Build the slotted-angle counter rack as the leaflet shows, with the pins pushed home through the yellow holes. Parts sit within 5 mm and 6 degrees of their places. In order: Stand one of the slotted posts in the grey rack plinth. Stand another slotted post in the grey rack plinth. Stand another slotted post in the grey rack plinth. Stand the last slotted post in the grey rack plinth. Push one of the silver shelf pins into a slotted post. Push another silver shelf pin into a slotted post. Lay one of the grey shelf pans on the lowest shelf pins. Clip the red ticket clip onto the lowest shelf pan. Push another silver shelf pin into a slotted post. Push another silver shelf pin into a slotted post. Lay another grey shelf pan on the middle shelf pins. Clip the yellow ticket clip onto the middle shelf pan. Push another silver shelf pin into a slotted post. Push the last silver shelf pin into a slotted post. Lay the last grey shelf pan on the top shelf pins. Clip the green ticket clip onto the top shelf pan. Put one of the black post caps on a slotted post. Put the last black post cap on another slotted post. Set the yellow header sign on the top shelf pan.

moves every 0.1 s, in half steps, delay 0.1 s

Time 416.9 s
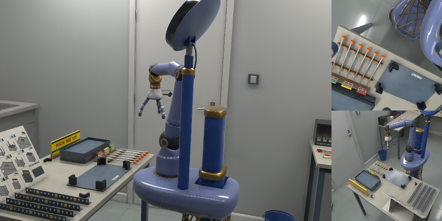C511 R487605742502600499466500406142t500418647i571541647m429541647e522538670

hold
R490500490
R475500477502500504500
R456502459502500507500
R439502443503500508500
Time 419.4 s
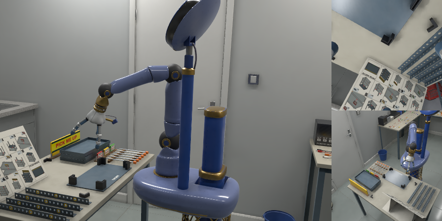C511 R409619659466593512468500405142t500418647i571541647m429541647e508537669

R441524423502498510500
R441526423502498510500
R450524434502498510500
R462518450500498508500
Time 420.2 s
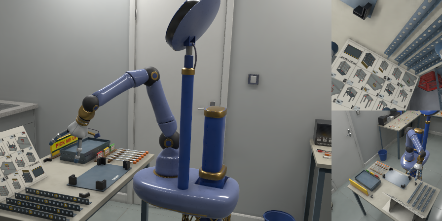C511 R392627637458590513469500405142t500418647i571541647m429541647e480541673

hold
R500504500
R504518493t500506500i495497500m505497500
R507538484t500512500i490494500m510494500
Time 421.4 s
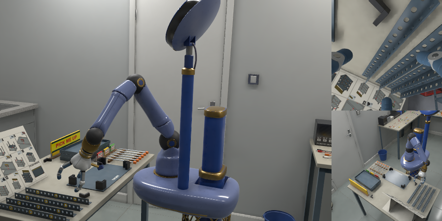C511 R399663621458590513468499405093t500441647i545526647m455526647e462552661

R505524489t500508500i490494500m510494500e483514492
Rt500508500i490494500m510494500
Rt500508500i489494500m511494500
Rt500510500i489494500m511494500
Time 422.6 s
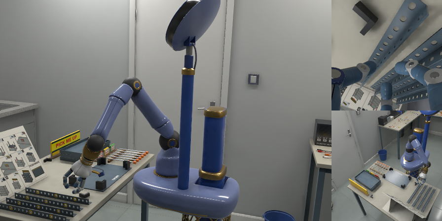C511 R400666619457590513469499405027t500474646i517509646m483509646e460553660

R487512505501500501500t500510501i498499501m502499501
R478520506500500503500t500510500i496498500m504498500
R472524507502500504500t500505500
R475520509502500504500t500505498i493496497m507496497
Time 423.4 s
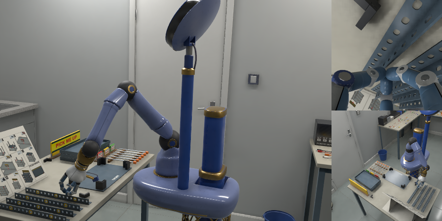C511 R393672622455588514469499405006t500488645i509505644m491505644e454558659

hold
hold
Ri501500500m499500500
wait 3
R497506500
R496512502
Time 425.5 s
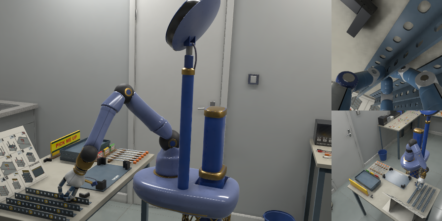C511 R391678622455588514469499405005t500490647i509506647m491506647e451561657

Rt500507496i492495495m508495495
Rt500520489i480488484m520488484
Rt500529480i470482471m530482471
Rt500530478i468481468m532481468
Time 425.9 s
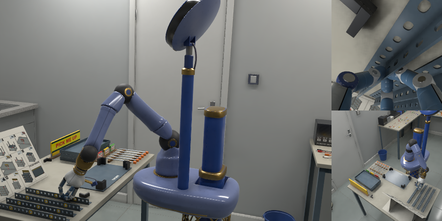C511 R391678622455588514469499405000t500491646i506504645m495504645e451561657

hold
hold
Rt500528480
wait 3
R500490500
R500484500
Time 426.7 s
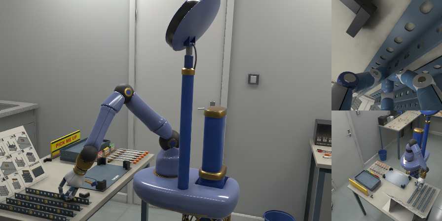C511 R391678622455588514469499405000t500492645i505505645m495504645e451561657

R500478500
R500470500
R500468500
R503470500
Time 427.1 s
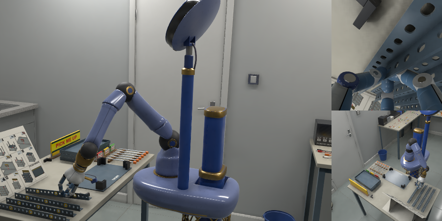C511 R391673622455588514469499405000t500492645i505505645m495504645e454558659

R500474500
R500482500
R500490500
R500496500501500501500
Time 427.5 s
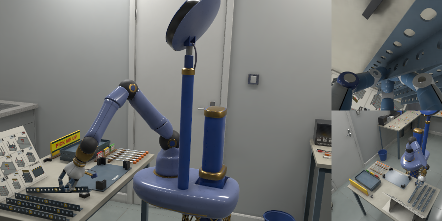C511 R391668622455588514469499405000t500492645i505505645m495504645e456556660

hold
hold
hold
R501504501
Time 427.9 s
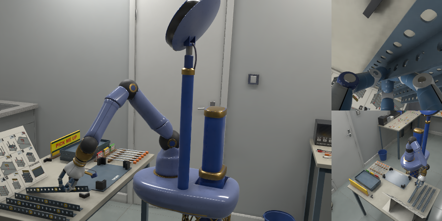C511 R391668622455588514469499405000t500492645i505505645m495504645e456556660

R501512501
R500520500
R500526500
R500528500
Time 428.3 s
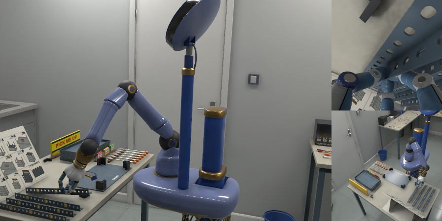C511 R391672622455588515468499405000t500492645i505505645m495504645e454558658

R500528500
R501524501
R501514501
R500506500
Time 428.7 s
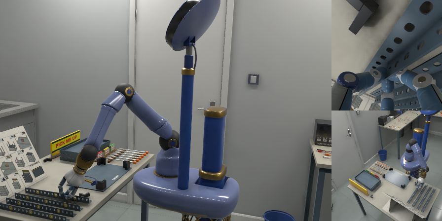C511 R391678622455588514469499405000t500492645i505505645m495504645e452561657

R500502500
hold
hold
Rt500522485i475484478m525484478
Rt500508496i491494494m509494494
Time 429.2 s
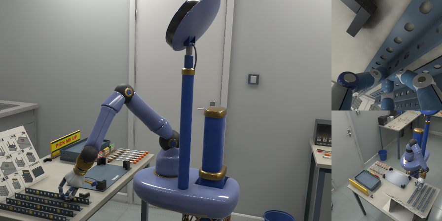C511 R391678622455588514469499405000t500492645i505505645m495504645e451561657

Rt500499500i501500500m499500500
Rt500499500i501501500m499501500
Rt500499499i501501499m499501499
Rt500499499i501501499m499501499
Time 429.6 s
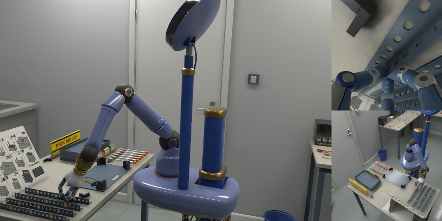C511 R391678622455588514469499405003t500489646i507506645m493506645e452561657

Rt500495499i504502500m495502500
Rt500492500i507503501m493503501
Rm493502502
Rt500497501i505502501
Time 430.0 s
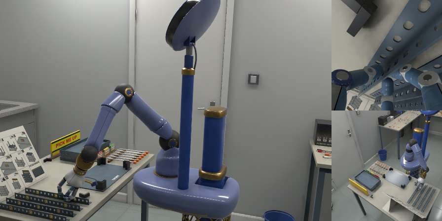C511 R391678622455588514469499405014t500484646i512508646m488508645e452561657

Rm497501501
hold
hold
R515500495498500496500i501500500
R532500489495500490500
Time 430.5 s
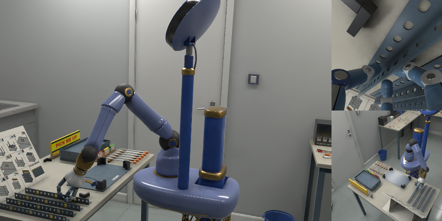C511 R392678622456589514469499405020t500482646i515510646m484509647e452561657

R550500484495500485500
R564500481494500480500e505492518
R570500475492500479500
R569500476494500478500
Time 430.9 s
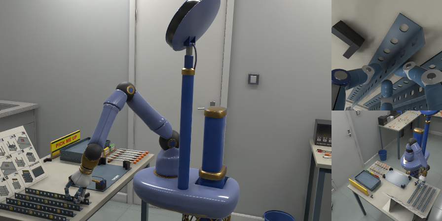C511 R404678618466593510468499405020t500482647i516510646m484509647e453559659

R557500480494500480500
R542500487495500485500
R522500494
hold
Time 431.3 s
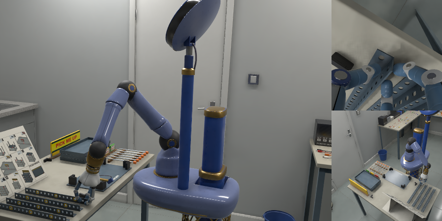C511 R415678614477597507468499405020t500482647i516510646m484509647e454558661

hold
hold
hold
R499500501
R496500502
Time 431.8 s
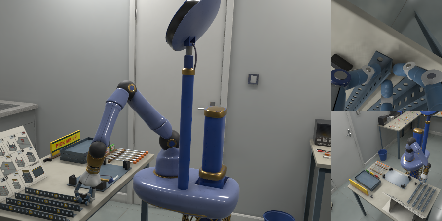C511 R416678614478597507468500405020t500482647i516510646m484509647e454558661

hold
hold
hold
Rt500505500i497498500m505497500
hold
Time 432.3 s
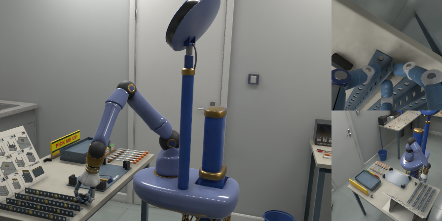C511 R415678614478597507468499405020t500482647i516510646m484509647e454558661

Rt500505500i497498500
Rt500505500i496498500m505497499
Rt500505500i496498500m505497500
Rt500505500i496498500
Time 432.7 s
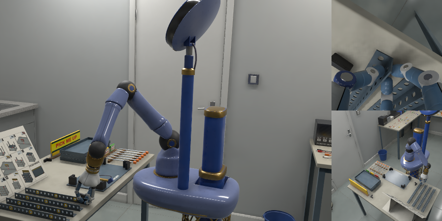C511 R415678614478597507468500405007t500489647i511507646m491506647e454558661

Rt500499500i496497500m504497500
Ri496497500m505496499
Ri496497500
Ri495497500m501498499
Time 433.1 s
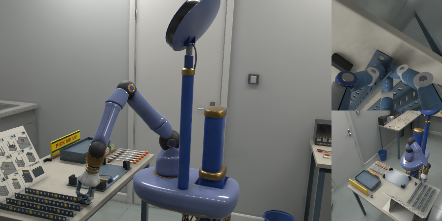C511 R415678614478597507468499405003t500488647i508504647m494504648e454558661

Rt500508496i492496495m509495494
Rt500520489i478488483m523486482
Rt500529480i468482468m534481467
R501494501t500530479i467481466m536479464
R501480501e500482503
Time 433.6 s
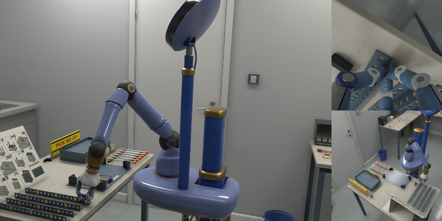C511 R415678614478597507468500405000t500491646i505503646m495503646e454558661

R500464500e499466501
R500454500e501456501
R500448500e506454503
R500454500e503458503
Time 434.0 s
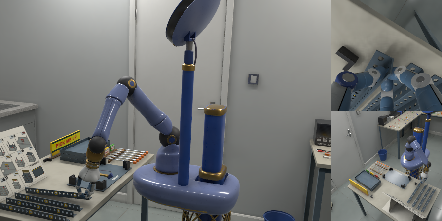C511 R415671614478597507468499405000t500491646i505503645m496503646e454552662

R500464500e499462499
R500476500e494468495
hold
hold
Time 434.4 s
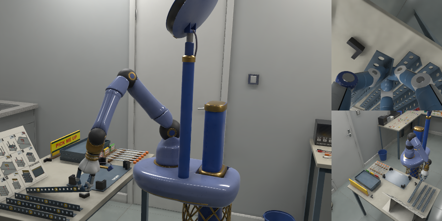C511 R415663614478597507468499405000t500491646i505503645m496503646e453543661

hold
hold
hold
R496484502499500499500
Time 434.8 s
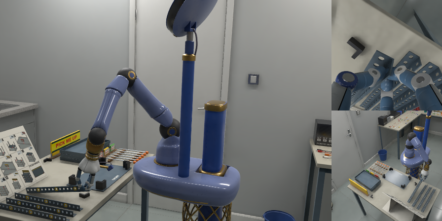C511 R415663614478597507468499405000t500491646i505503645m496503646e454543661

R489466503498500496500
R483448506497500492500
R479438508497500489500
R478430509497500489500
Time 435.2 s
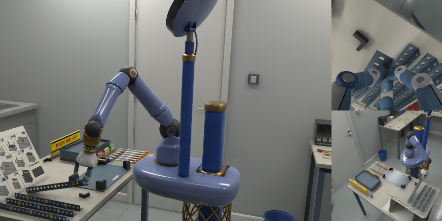C511 R412653615483599505468499405000t500491646i505503645m496503646e455541668

R476428508497500489500
R478430506495500487500
R476430508495500487500
R475428509497500489500
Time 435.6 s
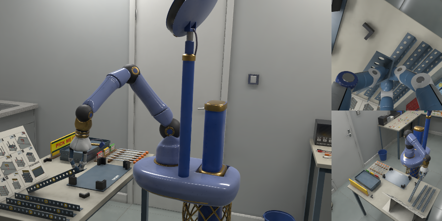C511 R408639617491600502468499405000t500491646i505503645m495503646e457539672

R476430508498500487500e491504516
R480430506497500489500e491506513
R480432506498500490500
R483430506498500490500
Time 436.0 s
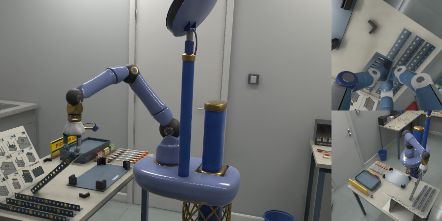C511 R403621618501600499468499405000t500491646i504503645m495503646e456540676

R486428503498500490500
R486428506498500490500i469481468
R486428506498500490500
R487430505497500492500
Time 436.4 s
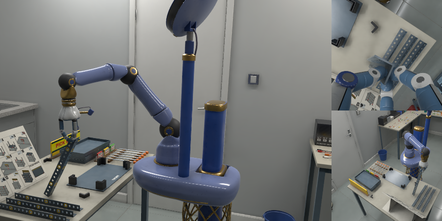C511 R400605619509599497468500405000t500491646i504503645m495503646e454541675

R489432503497500492500
R490444505497500492500
R493462504500500494500
R496480502
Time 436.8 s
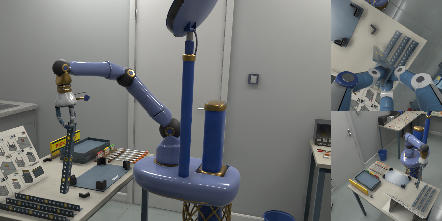C511 R398593620515599494468499405000t500491646i504503645m495503646e451544672

R500492500501500499500
hold
hold
hold
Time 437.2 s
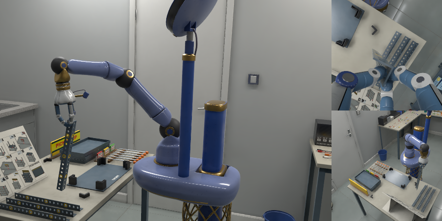C511 R398592620516599495468500405000t500491646i505503645m495503646e450544671

hold
R502492510497506497500
R503484520494514492500
R507476531494522486500
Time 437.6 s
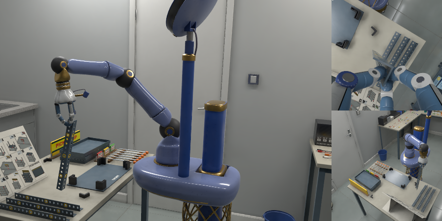C511 R399590622518598492464499407000t500491646i504503645m495503646e451544673

R507470539492526482500
R507470545492528482500
R509474549492532485500
R509482546494534489500
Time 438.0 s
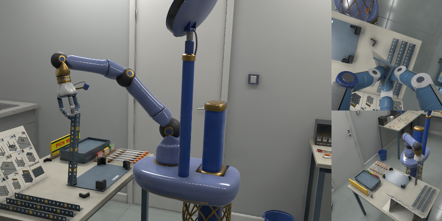C511 R400584630527594481444499417000t500491646i505503645m495503646e452543679

R507490548497534494500e525482543
R507496548500536497500
R507496548501536499500
R507496548500536500500
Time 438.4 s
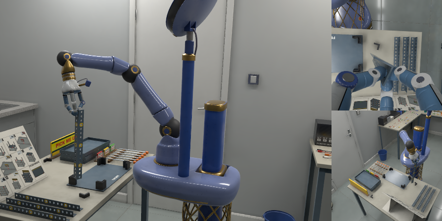C511 R402583640523593473423500436000t500491646i505503645m495503646e459538688

R507496548500536500500
R507498551500536500500
R507498548500536500500
R507496548500536500500
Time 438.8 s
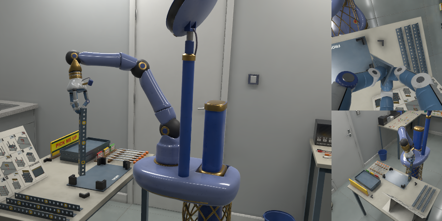C511 R402583648516593467410500456000t500491646i505503645m495503646e467534691

R507496548500536500500
R507496548501536499500
R507496548501536499500
R507496548500536500500
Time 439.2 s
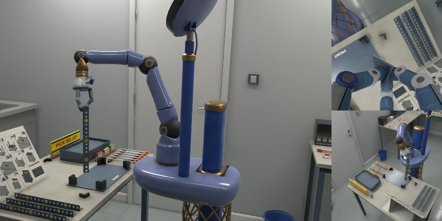C511 R403582660505593464401500486000t500491646i505503645m495503646e479529692

R507496548500536500500
R509496546501536499500
R507496548501536499500
R507498548500536500500
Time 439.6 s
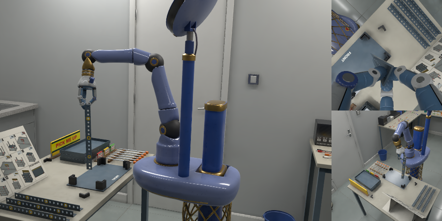C511 R403582668497593464401501510000t500491646i505503645m495503646e485526690

R507498548500536500500
R509496546500536500500
R510496548503536500500
R510498551501536499500
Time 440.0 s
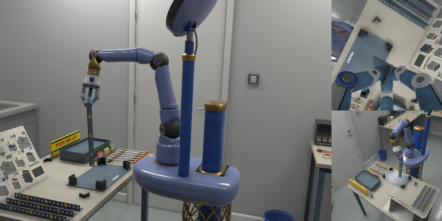C511 R404582679487593466407500537000t500491646i505503645m495503646e491525687

R510500551500536500500
R509500552500536500500
R509500552501536499500
R509498552501536501500
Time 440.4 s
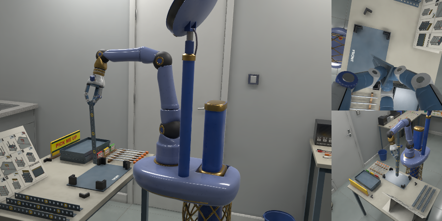C511 R405582690478593471421501561000t500491646i505503645m495503646e495523684

R509498552501536501500
R509500549500536500500
R509500549501536499500
R510500551501536499500
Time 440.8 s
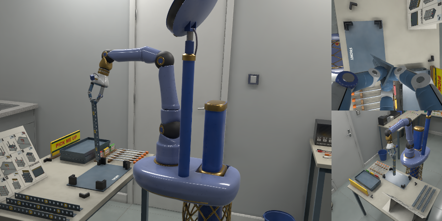C511 R406582704470593479444500583000t500491646i505503645m495503646e498523682

R510500551500536500500
R510500551500536500500
R509500549501536501500
R509498549501536501500
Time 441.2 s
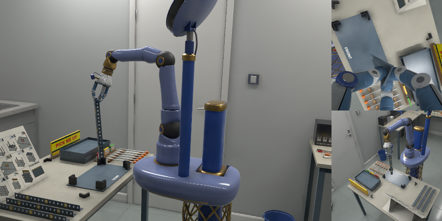C511 R407582716466593488469500595000t500491646i505503645m495503646e499523682

R509496549500536500500
R509498552500538500500
R509500549501536499500
R509500549501536499500
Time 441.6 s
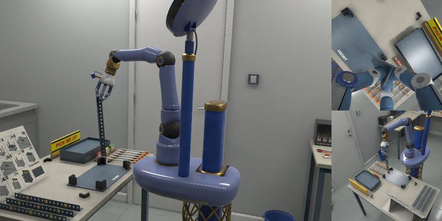C511 R409582727464593498496501600000t500491646i505503645m495503646e498523684

R509500549501536501500
R509504546501536501500
R507510537500534500500
R504516523500528500500
